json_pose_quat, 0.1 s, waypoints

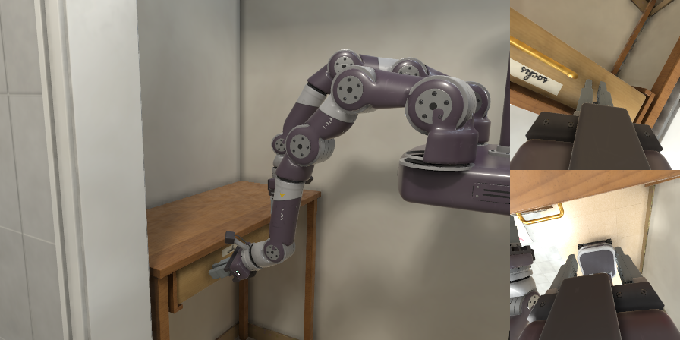R 513 -52 837, 0 0 -100, 0 -100 0, 71. L 600 167 723, 87 0 -48, -19 92 -34, 13. Base. Camera -59 1017 1203, 52 -83 -18, -85 -53 0
{"right": {"position": [0.513, -0.052, 0.837], "rotation": [0.002, 1.000, 0.001, -0.002], "gripper": 0.071}, "left": {"position": [0.600, 0.167, 0.723], "rotation": [0.498, -0.172, 0.844, -0.099], "gripper": 0.013}, "base": [0.000, 0.000, 0.000]}

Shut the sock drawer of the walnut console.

{"right": {"position": [0.514, -0.051, 0.835], "rotation": [-0.001, 1.000, 0.001, -0.002]}, "left": {"position": [0.601, 0.167, 0.723], "rotation": [0.495, -0.170, 0.846, -0.101]}}
